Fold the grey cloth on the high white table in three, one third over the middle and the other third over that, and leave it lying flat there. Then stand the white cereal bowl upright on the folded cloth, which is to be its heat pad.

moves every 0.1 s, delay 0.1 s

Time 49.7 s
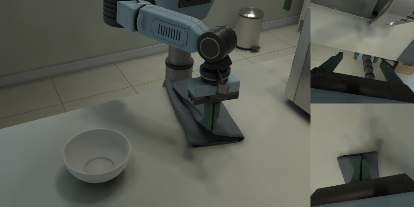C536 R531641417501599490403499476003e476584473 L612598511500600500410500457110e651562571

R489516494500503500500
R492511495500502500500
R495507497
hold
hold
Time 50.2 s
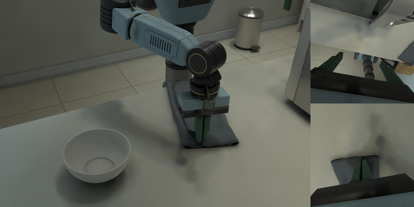C536 R527648415502599490402500481003e474588473 L612598511500600500410500457110e651562571

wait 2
R500499496498500500500
R499499492497501499500
R499500488495502499500
R498500484494502499500
R498500483493501498500
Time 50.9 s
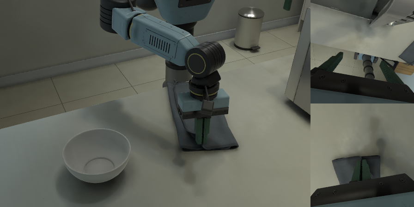C536 R526647411502599485402499482003e474588473 L612598511500600500410500457110e651562571

R498500484493501498500e499496499
R498499487495502499500e501497501
R499498490496501499500
hold
R500501498
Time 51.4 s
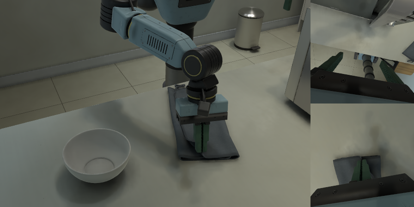C536 R525647404504597475401500484003e474587473 L612598511500600500410500457110e651562571

hold
hold
hold
hold
hold
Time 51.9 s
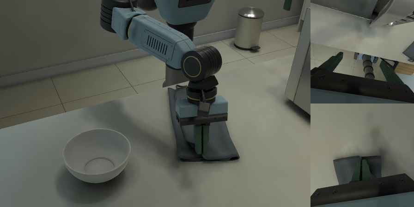C536 R525647403504597475401500484003e474587473 L612598511500600500410500457110e651562571

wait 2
R499500500500501500530
R497499500
R496499500
R495499500
R495497500
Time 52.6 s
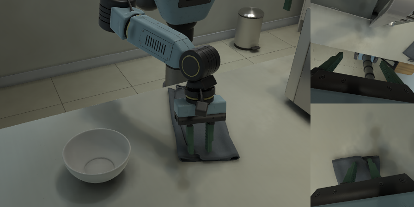C536 R524647403504597475401500485033e473587473 L612598511500600500410500457110e651562571

R494487500
R493475500
R488460500
R481452500500501500506
R470457501501509496500
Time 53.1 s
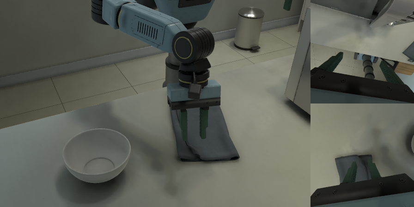C536 R519633403504597474401500485033e468582473 L612598511500600500410500457110e651562571

R459469502503518492514
R451481502504523489500
R446487501504526488507
R445492502504527488500
R445495502504527488500
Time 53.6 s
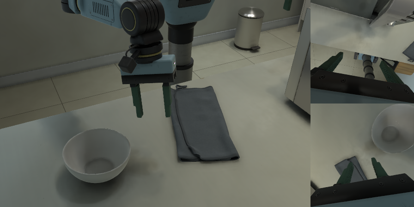C536 R494620404512596476404518524054e448577478 L612598511500600500410500457110e651562571

R442500502504524489500
R441504501504522490500
R444508501503519491500
R451510502503516492500
R463508501502513495500
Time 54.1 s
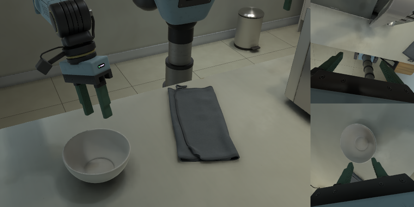C536 R463622406521595475428532562054e428580488 L612598511500600500410500457110e651562571

R477505500501508497500e491498507
R489503500e495499504
R497500500500501500500e499500501
hold
hold
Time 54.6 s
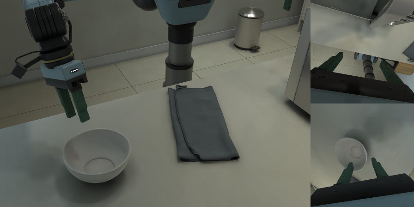C536 R454624406523594475436534569054e422581491 L612598511500600500410500457110e651562571

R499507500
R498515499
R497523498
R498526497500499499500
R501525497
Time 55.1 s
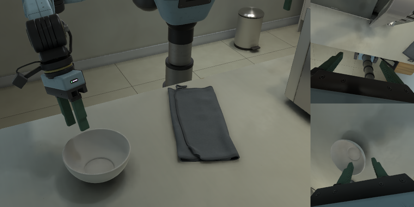C536 R453631405523594475436534569054e422583491 L612598511500600500410500457110e651562571

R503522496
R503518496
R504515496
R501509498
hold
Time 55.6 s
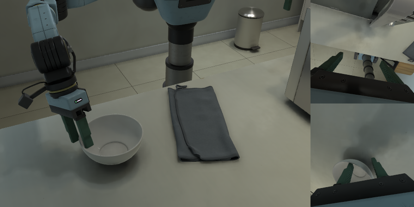C536 R455641403524594475436534569054e424587490 L612598511500600500410500457110e651562571

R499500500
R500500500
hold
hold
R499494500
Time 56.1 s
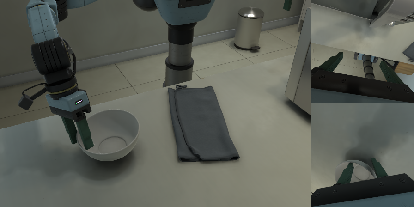C536 R455642403524594475436535569054e424587490 L612598511500600500410500457110e651562571

R499487501
R498477501
R500471501
R508478497
R516490494500500501500
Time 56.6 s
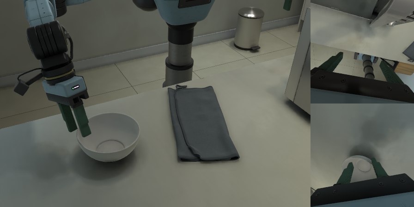C536 R455631404524594475436535569054e424584490 L612598511500600500410500457110e651562571

R513507494
R506519496
R502522497
R505523496
R505519495
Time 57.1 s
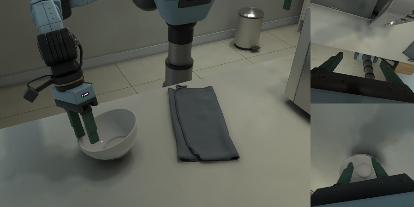C536 R459637401522594475436534569054e428585487 L612597511500600500410500457110e651562571

R504515497
R502508499
hold
hold
R502496500
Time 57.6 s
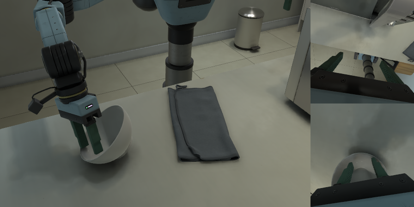C536 R461642400523594475436534569054e430587486 L612598511500600500410500457110e651562571

R503491500
R504489501
R505490501
R506491501
R506491501
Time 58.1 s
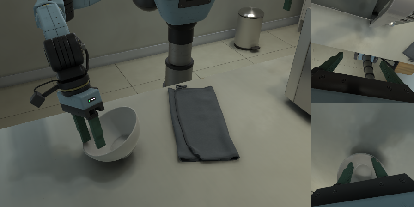C536 R463637400523594475436534569054e430586486 L612598511500600500410500457110e651562571

R507492501
R507492501e502492499
R507493501e501494500
R507493502e501496499
R508494502
